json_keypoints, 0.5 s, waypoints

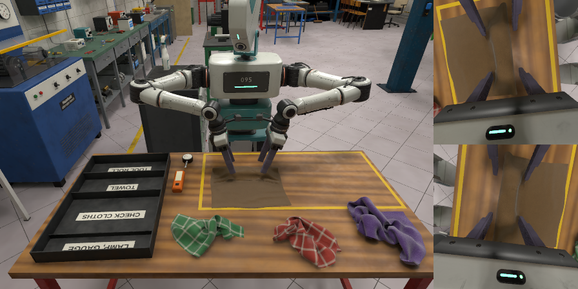R 399 -71 867, 3 30 -95, 100 0 4, 74. L 397 58 867, 4 -29 -96, -100 -1 -4, 74. Base. Camera 1299 -106 1535, -85 -2 -53, -1 100 -2
{"right": {"points": [394.7, -106.0, 981.9, 352.1, -70.6, 865.6, 445.7, -70.5, 869.0]}, "left": {"points": [392.0, 93.1, 981.6, 349.9, 58.1, 865.0, 444.1, 58.6, 868.9]}, "base": [0.0, 0.0, 0.000]}

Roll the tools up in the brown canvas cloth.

{"right": {"points": [393.3, -106.9, 959.8, 350.7, -71.6, 843.6, 444.2, -71.4, 847.0]}, "left": {"points": [392.0, 93.6, 959.9, 348.4, 58.4, 843.1, 445.6, 59.0, 847.2]}}
